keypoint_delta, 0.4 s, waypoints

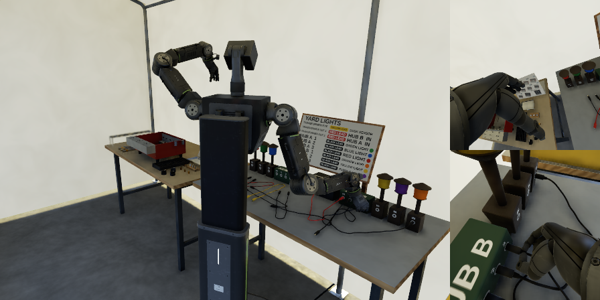R 685 714 1385, 17 79 59, 51 44 -74, 0, tips 15 29 89, 16 43 91, 5 37 53, -8 35 47, -18 34 44. L -65 105 1855, 0 100 0, -38 0 -93, 81, tips 13 10 103, 18 -89 104, 3 -90 105, -11 -90 102, -24 -88 86. Base. Camera 1570, 0 28 96, 100 0 0

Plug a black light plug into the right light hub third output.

R500500500492493510506505491t499492501i497516500m500500506r500499507l501499505 L499500500501500501501500501 B500500500
